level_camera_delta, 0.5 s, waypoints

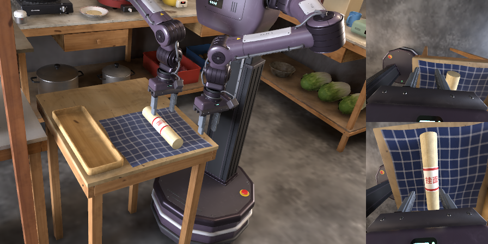R 16 701 1170, -1 100 0, -85 -1 -53, 62. L 168 698 1072, 0 100 0, -85 0 -52, 40. Camera 774, 7 54 84, 99 -12 0

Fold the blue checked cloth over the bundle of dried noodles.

R517504563500500500500 L489520516500500500500
